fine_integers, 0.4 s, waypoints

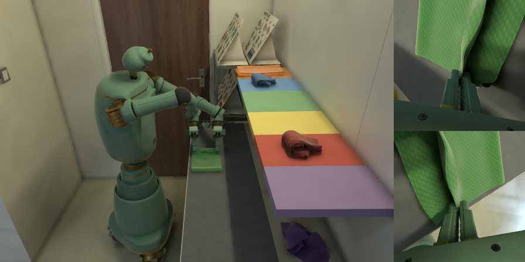R 406 -68 890, 11 -63 -77, 8 -76 64, 5. L 531 -54 889, 5 -64 -77, -11 76 -64, 5. Base. Camera 643 -1412 1767, -14 86 -49, 99 14 -3
40595,-6804,89032,24444,1508,977,457,53137,-5369,88937,-1911,29441,-10680,508,0,0,0

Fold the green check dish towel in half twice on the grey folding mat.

40450,-5973,88751,24156,1501,979,388,53015,-4454,88719,-1896,29277,-11082,476,-7,16,4
